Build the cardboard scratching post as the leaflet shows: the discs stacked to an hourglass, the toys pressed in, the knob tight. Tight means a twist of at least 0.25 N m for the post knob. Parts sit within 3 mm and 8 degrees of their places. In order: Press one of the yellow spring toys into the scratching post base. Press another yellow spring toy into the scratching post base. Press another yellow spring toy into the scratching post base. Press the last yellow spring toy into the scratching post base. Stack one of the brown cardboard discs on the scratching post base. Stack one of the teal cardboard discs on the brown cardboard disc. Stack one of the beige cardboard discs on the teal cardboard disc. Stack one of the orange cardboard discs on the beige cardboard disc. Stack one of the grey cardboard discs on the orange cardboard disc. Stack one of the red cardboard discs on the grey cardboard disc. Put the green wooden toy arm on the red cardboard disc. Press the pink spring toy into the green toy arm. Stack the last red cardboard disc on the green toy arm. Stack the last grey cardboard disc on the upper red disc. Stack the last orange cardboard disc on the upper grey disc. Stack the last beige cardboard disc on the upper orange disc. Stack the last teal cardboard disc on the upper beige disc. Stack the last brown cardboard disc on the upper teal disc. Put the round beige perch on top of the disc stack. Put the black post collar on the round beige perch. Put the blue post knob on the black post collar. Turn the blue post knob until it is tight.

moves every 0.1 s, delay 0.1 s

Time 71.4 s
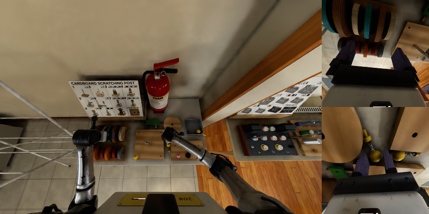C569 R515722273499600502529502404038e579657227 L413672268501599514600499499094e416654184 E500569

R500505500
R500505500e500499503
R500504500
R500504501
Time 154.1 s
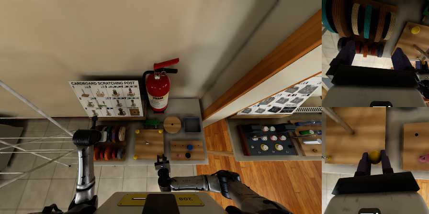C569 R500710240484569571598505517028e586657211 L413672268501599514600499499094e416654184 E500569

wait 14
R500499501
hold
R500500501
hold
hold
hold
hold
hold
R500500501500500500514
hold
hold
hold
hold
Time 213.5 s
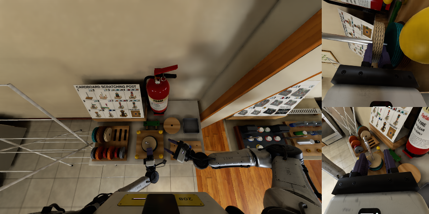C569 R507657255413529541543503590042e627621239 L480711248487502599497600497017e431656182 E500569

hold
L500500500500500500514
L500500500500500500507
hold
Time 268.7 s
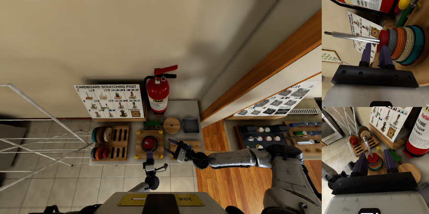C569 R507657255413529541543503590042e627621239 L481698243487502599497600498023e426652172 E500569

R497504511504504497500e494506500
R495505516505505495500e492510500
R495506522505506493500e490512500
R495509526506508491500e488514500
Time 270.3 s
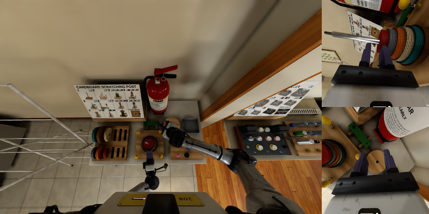C569 R504685288468581550542465584042e595649231 L481698243487502599497600498023e426652172 E500569

R496517488483488492500e477513487
R496514486483488495500e478511488
R495511486484488498500e481509489
R495508486487489500500e484507490
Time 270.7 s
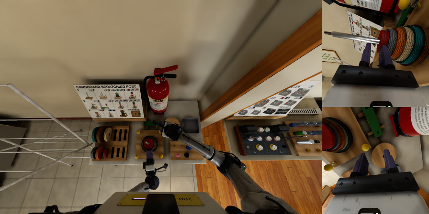C569 R502693282471593522524485596042e585653226 L481697243487502599497600498023e426652172 E500569

R496506487489490501500e487506492
R496503490491492502500e489504494
R497502493494494502500
R498501496497497501500e496501497
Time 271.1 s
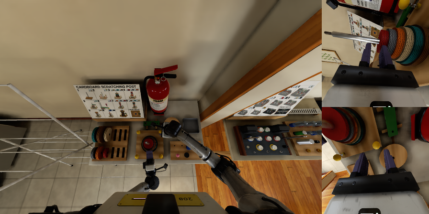C569 R500695276467594502510501600042e581655223 L481697243487502599497600498023e426652172 E500569

hold
hold
hold
R493505509500499500512
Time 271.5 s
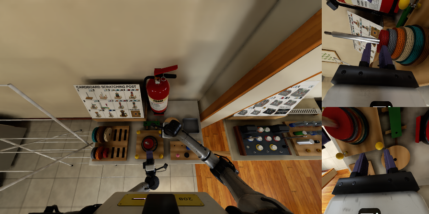C569 R500695276467594501509502600042e580655222 L481698243487502599497600498023e426652172 E500569

R485511517
R481514521500499499500
R483515520500498499500
R485516519
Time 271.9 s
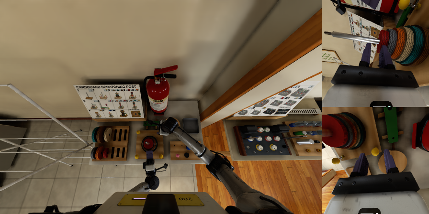C569 R494700283467595500507502600051e572655229 L481698243487502599497600498023e426652172 E500569

R485517519500499500500
R485518517500499499500
R485518516501498499500
R486520515501498499500
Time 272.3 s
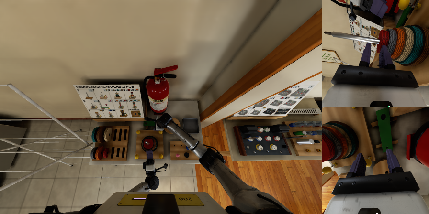C569 R487708290468595499505503600054e564654236 L481698243487502599497600498023e426652172 E500569

R487522514500498499500
R488523513500498500500
R490524511500498500500
R491526508500498499500
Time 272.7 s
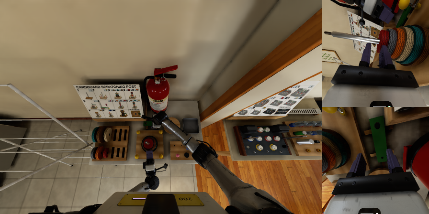C569 R482717296469595498502502600054e554651242 L481698243487502599497600498023e426652172 E500569

R492524504501498499500
R495515502
hold
R500500500
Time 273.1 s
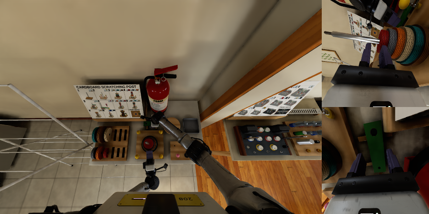C569 R479726298470595498499502600054e549650244 L481698243487502599497600498023e426652172 E500569

hold
hold
hold
R500505501
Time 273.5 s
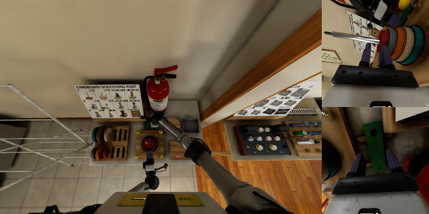C569 R479726298470595498499502600054e549650244 L481698243487502599497600498023e426652172 E500569

R500510502
R499512503499501500500
R499511503
R499509502
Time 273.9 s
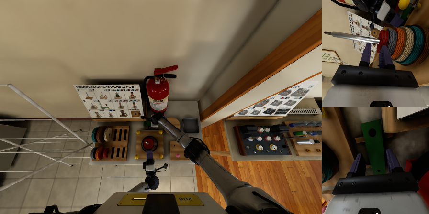C569 R479730299470595498500503600054e545649246 L481698243487502599497600498023e426652172 E500569

R501507500
R500506499
R500506500
R500504500
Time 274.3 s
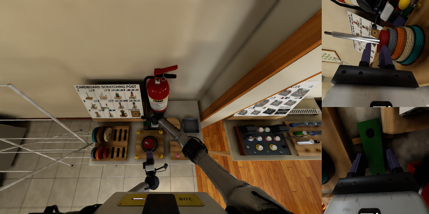C569 R479733299470595498500503600054e543648247 L481698243487502599497600498023e426652172 E500569

hold
hold
hold
R500500500500500499493
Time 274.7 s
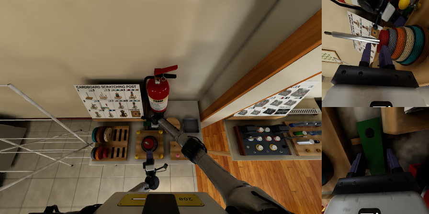C569 R479734299470595498500503600054e543648247 L481698243487502599497600498023e426652172 E500569

hold
R499500500500500500500
R500500500500500500504
R500500501500500500493
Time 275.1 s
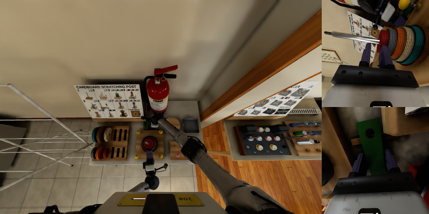C569 R479734299470596498500503600047e543648247 L481698243487502599497600498023e426652172 E500569

hold
R500500500
hold
hold
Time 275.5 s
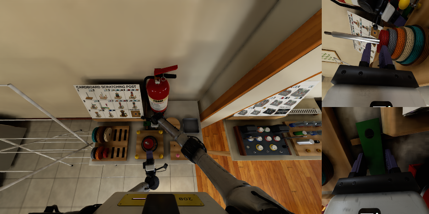C569 R479734299470596498500503600040e543648247 L481698243487502599497600498023e426652172 E500569

R500500500500500500493
hold
hold
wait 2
R500496500
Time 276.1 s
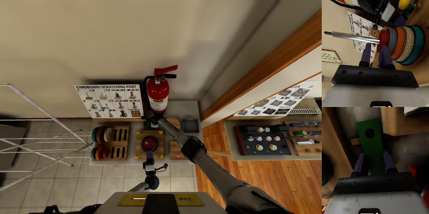C569 R479734299470596498500503600039e543648247 L481698243487502599497600498023e426652172 E500569

R500492499
R500488499
R500485498
R501478495
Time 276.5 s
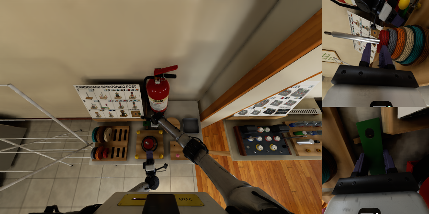C569 R479729298470596498500502600039e546649245 L481698243487502599497600498023e426652172 E500569

R502473493
R503470491
R503469490
R504468491
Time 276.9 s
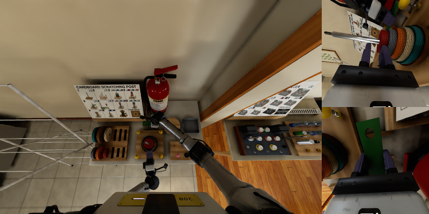C569 R480716295471596498500502600039e555652241 L481698243487502599497600498023e426652172 E500569

R504468491
R504468491
R505468491
R505469490
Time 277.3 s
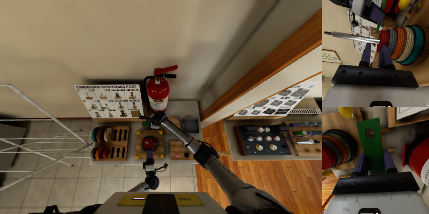C569 R482702291470596498500502600039e561653239 L481698243487502599497600498023e426652172 E500569

R506470489
R506470488
R507470488
R506469487
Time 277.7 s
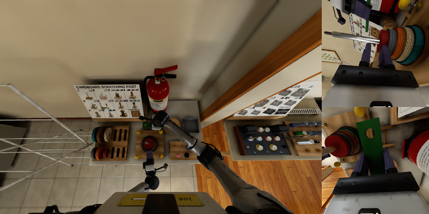C569 R485689286470595498500502600039e566653237 L481698243487502599497600498023e426652172 E500569

R506470487e505502494
R506471486
R505471484
R505472483
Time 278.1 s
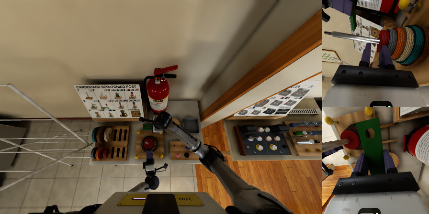C569 R488676280470595498500502600039e568654235 L481698243487502599497600498023e426652172 E500569

R504473482
R503474479
R503476477500501500500
R503480474
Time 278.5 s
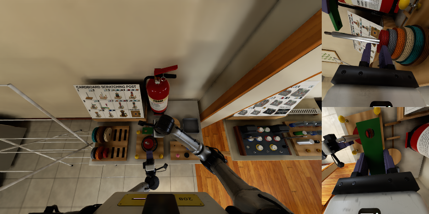C569 R489665271470595498501502600039e569654233 L481698243487502599497600498023e426652172 E500569

R501485472e509499501
R499494470e516496508
R499501472e515497503
R499506481
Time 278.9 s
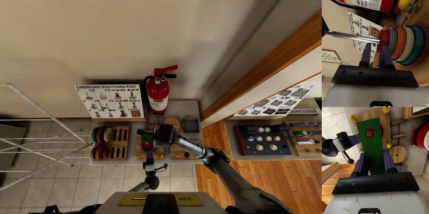C569 R490661259471596499501502600039e574654234 L481697243487502599497600498023e426652172 E500569

R499508492
hold
R500502501
hold
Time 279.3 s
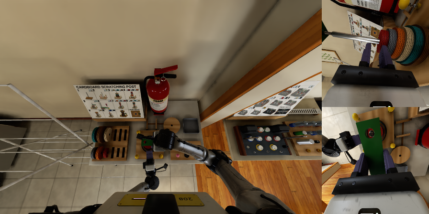C569 R489663257470595498501502600039e575654232 L481698243487502599497600498023e426652172 E500569

hold
hold
hold
R500502500
R500504500
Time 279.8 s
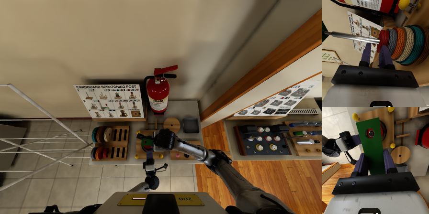C569 R489664257470595498501502600039e575654232 L481698243487502599497600498023e426652172 E500569

R501506500
R501506500
R500505500
R500505500
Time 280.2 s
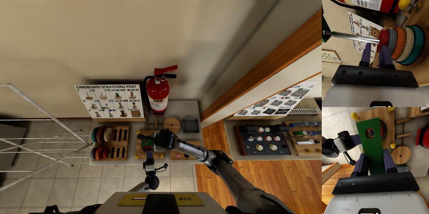C569 R490666257470595498501502600039e576654231 L481698243487502599497600498023e426652172 E500569

R500505500
R500505500
R500505500
R500505500
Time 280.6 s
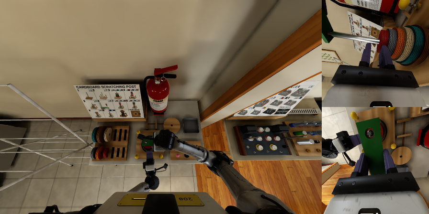C569 R490669257470595498501502600039e576654231 L481698243487502599497600498023e426652172 E500569

R501503500
hold
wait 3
R500501500
R500502500
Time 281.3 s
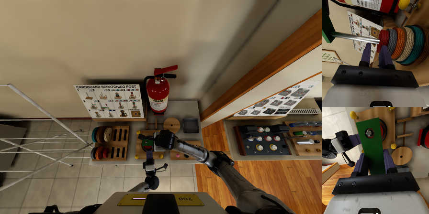C569 R490669257470595498501502600039e577654230 L481698243487502599497600498023e426652172 E500569

R500504500
R500505500
R500505500
R500505500
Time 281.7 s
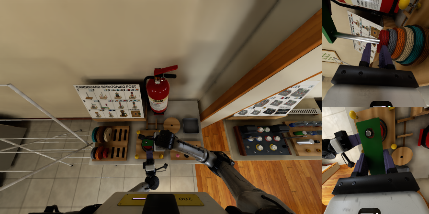C569 R490671256470595498501502600039e578654230 L481698243487502599497600498023e426652172 E500569

R500505500
R500505500
R500505500
R500505500
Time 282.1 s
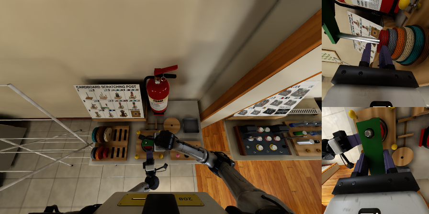C569 R490673256470596498501502600039e578654229 L481698243487502599497600498023e426652172 E500569

R500505500
R500504500
hold
hold
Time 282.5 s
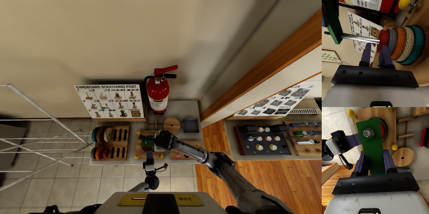C569 R490675256470596498501502600039e578654229 L481698243487502599497600498023e426652172 E500569

hold
R500503500
R500510500
R500514500
R500515500
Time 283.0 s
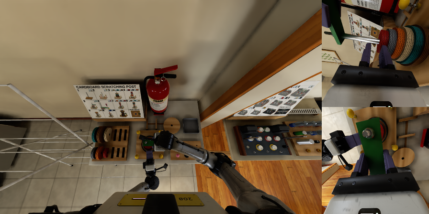C569 R490678256470596498501502600039e579654228 L481698243487502599497600498023e426652172 E500569

R500515500
R500516500
R500515500
R500515500
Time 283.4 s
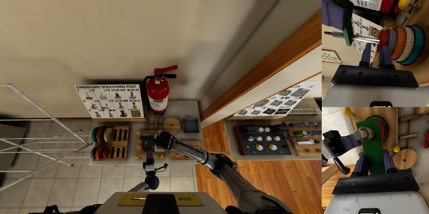C569 R490685256470596498501502600039e580655226 L481698243487502599497600498023e426652172 E500569

R500516500
R500516500
R500515500
R500515500
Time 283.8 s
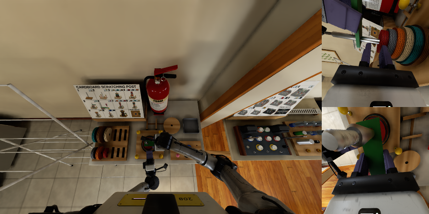C569 R490691256470596498501502600039e580655225 L481698243487502599497600498023e426652172 E500569

R500515500
R500515499
R500515499
R500515500
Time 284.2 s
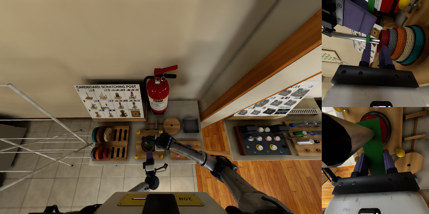C569 R490698256470595498501502600039e580655223 L481698243487502599497600498023e426652172 E500569

R500512500
hold
hold
hold
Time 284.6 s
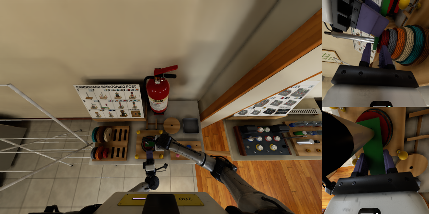C569 R490702256470595498501502600039e580655223 L481698243487502599497600498023e426652172 E500569

R500501500
R500502500
R500503500
R500503500
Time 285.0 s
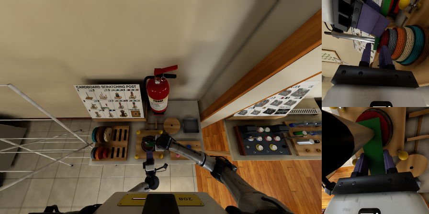C569 R490703256470595498501502600039e580655223 L481698243487502599497600498023e426652172 E500569

R500503500
R500503500
R500503500
R500500500
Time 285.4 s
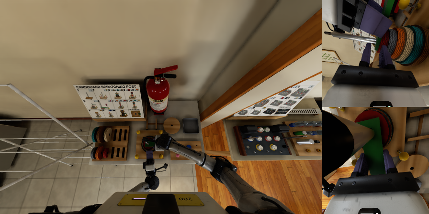C569 R489704256470595498501502600039e580655223 L481698243487502599497600498023e426652172 E500569

hold
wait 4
R500500500500500500515
R500500500500500500511
hold
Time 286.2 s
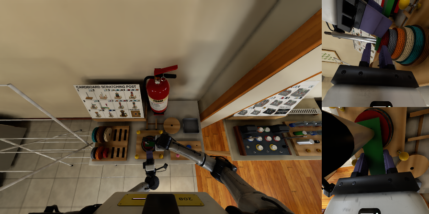C569 R490704256470595498501502600039e580655223 L481698243487502599497600498023e426652172 E500569

hold
hold
hold
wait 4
R501495500
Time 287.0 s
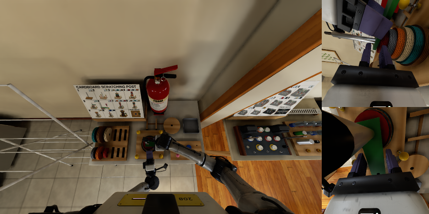C569 R490704256470595498501502600050e580655223 L481698243487502599497600498023e426652172 E500569

R502489500
R503484500
R505481499
R515482495
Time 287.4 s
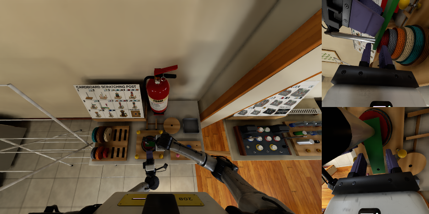C569 R491697256470595498501502600050e582655223 L481698243487502599497600498023e426652172 E500569

R526485489500500501500
R534491485
R536498484
R535504484500500501500
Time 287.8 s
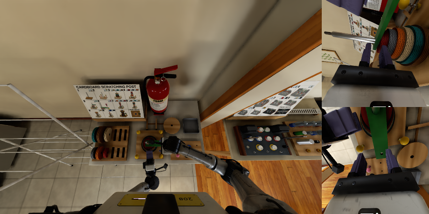C569 R504693251469595498501502600050e595651218 L481698243487502599497600498023e426652172 E500569

R534508483
R534511483
R534514484
R532517484500500501500
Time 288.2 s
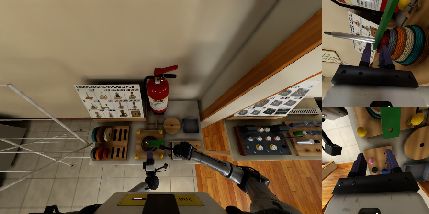C569 R519698244469595498501502600050e610645211 L481698243487502599497600498023e426652172 E500569

R529520484
R526524486500499501500
R522527488
R517531490500500501500
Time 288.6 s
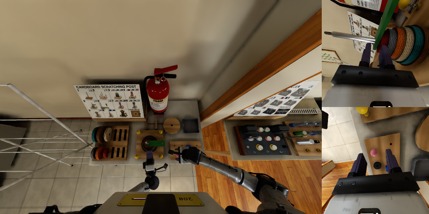C569 R530708238467594498500502600050e618639205 L481698243487502599497600498023e426652172 E500569

R511532492
R505521495500500501500
hold
hold
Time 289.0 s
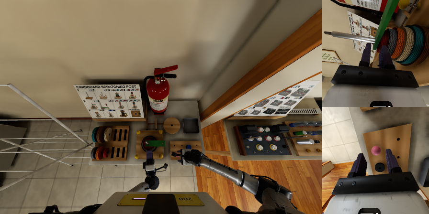C569 R533716235466594498501502600050e618638203 L481698243487502599497600498023e426652172 E500569

hold
hold
R497504501500500500493
R495508502500500499500
R493509502
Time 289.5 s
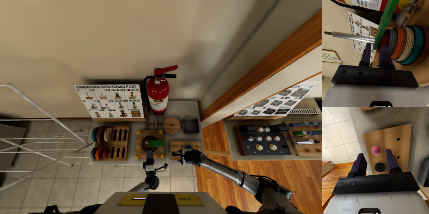C569 R532717236466594498501502600050e617640204 L481698243487502599497600498023e426652172 E500569

R494509501500499499493
R495510501
R496510501500500500500
R496510500
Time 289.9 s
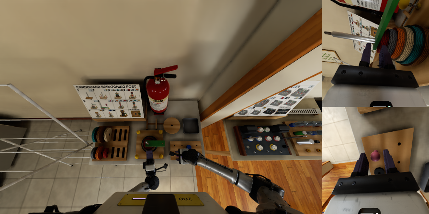C569 R530722236467594498500502600040e614642204 L481698243487502599497600498023e426652172 E500569

R496510499
R498506499
R500502500
hold
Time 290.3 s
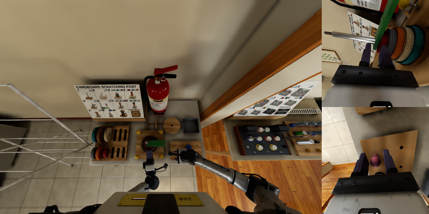C569 R529725236467594498500502600040e612643204 L481698243487502599497600498023e426652172 E500569

hold
hold
R500500500500500500492
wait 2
R500500500500500500492
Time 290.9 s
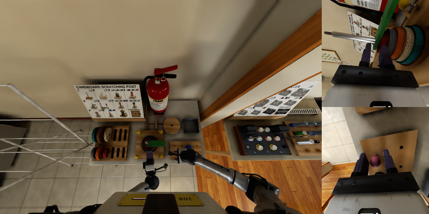C569 R529725236467594498500502600032e612643204 L481698243487502599497600498023e426652172 E500569

R500500500500500500492
R500500500500500500492
hold
R500500500500500500492
